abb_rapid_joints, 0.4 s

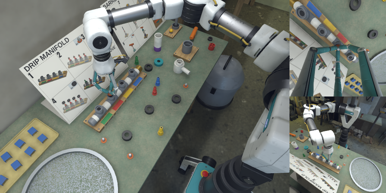R joints 103 16 -98 68 -82 87 128, 624 23 104, 0 0 -100, -23 97 0, 7, tips 0 -8 199, 10 6 199, -9 6 199. Torso joints 278. Base. Camera 223 403 827, 29 -49 -82, -85 -52 1
MoveAbsJ [102.7,15.6,-97.6,67.8,-81.7,87.4,128.2], vmax, fine, tool0;
g_MoveTo 7.4;
Set_thumb [0.0,-8.3,198.6];
Set_index [10.1,6.1,198.9];
Set_middle [-8.7,5.5,199.1];
Set_torso [278.4];
Set_base [0.0,0.0,0.0];

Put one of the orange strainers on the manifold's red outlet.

MoveAbsJ [101.5,15.6,-97.8,67.6,-82.5,86.5,121.0], vmax, fine, tool0;
g_MoveTo 0.0;
Set_thumb [0.0,1.0,195.2];
Set_index [-3.9,-1.8,193.0];
Set_middle [4.9,-2.2,193.2];
Set_base [0.1,0.1,0.0];
